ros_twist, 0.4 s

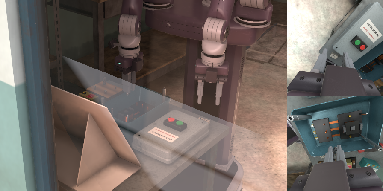R 432 -109 99, -1 -1 -100, 98 -19 -1, 12. L 458 183 145, 0 0 -100, 32 -95 0, 43. Base. Camera 1707 577 827, -79 -39 -46, -45 89 2

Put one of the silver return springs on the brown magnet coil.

right_twist: {linear: {x: 0.139, y: 0.134, z: -0.053}, angular: {x: 0.00, y: 0.00, z: 0.00}}
right_gripper: {position: 0.000}
left_twist: {linear: {x: 0.001, y: 0.001, z: 0.000}, angular: {x: 0.00, y: 0.00, z: 0.00}}
left_gripper: {position: 0.043}
cmd_vel: {linear: {x: 0.000, y: 0.000}, angular: {z: 0.000}}
